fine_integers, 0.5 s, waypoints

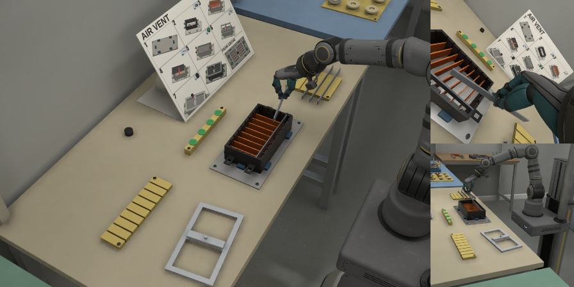R 491 -140 970, 3 0 -100, 100 0 3, 0, tips 11 32 105, 20 43 106, 5 46 105. Base. Camera 75 924 1922, 36 -60 -71, -86 -50 -2
49089,-14031,97050,22083,21990,321,0,1133,3244,10462,1985,4274,10566,481,4584,10492,0,0,0

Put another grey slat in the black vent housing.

48443,-2745,95992,22082,22008,384,13,1319,3994,10268,1908,4225,10447,469,4362,10393,-10,-4,0
